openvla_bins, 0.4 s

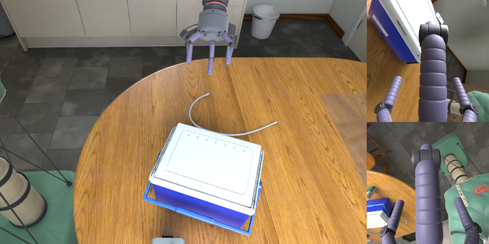R -630 136 229, -3 66 75, -100 3 -7, 102. L 67 -145 698, -12 98 -14, -15 -15 -98, 101. Camera 1515, 3 -66 -75

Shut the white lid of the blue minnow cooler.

done
